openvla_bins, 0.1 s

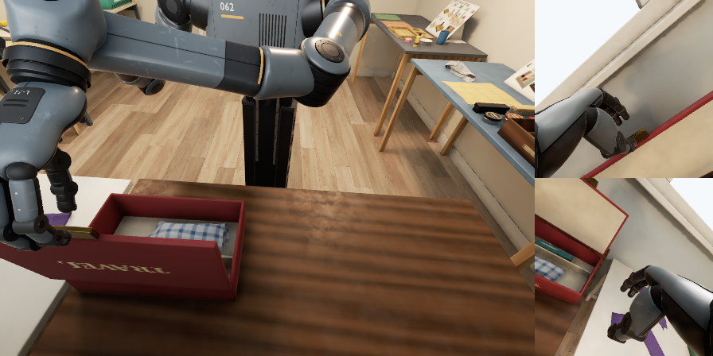R -462 -119 587, -3 73 69, -24 66 -71, 64, tips 17 6 124, 27 87 125, 6 87 125, -16 87 121. L -237 42 275, -4 83 55, 3 -55 83, 34, tips 17 -21 124, 26 -72 125, 6 -71 125, -15 -72 121. Base. Camera 582, 3 -73 -69

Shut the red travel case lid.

128 128 128 128 128 128 171 128 128 128 128 128 128 128 128 128 128 128 128 127 133 136 128 128 128 78 128 128 128 128 128 128 128 127 128 128 128 128 128 128 128
